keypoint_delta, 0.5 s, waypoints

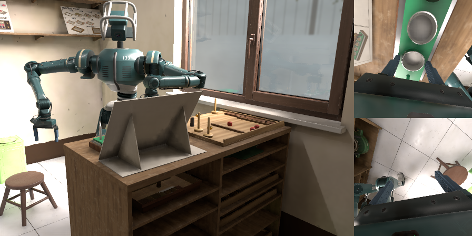R -747 561 1651, 0 100 0, -100 0 10, 110. L -119 399 1436, 1 100 0, -69 0 72, 66. Base. Camera 1244, 0 25 97, 100 -2 0

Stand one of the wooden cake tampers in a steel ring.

L508428499500499496497501505 B500500500
